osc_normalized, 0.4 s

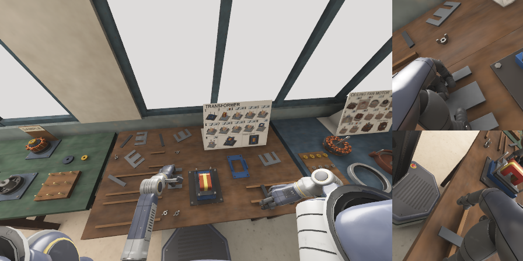R 206 -387 853, -2 0 -100, -2 100 0, 96, tips 15 -12 123, 24 105 124, 7 106 126, -10 40 66, -21 39 59. L 397 80 811, -2 -23 -97, -100 4 1, 22, tips 17 -21 107, 17 -73 108, 6 -43 75, -10 -40 66, -21 -39 59. Base. Camera 109 -10 1541, 65 -7 -76, -10 -99 0

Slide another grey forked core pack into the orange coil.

[0.000, 0.000, 0.000, 0.000, 0.000, 0.000, -1.00, 0.000, 0.000, 0.000, 0.000, 0.000, 0.000, 0.000, 0.000, 0.000, 0.000, 0.000, 0.000, 0.000, 0.000, 0.000, -0.003, -0.003, -0.047, 0.000, 0.000, 0.000, 0.54, 0.000, 0.000, 0.000, 0.000, 0.000, 0.000, 0.000, 0.000, 0.000, 0.000, 0.000, 0.000, 0.000, 0.000, 0.000, 0.000, 0.000, 0.000]
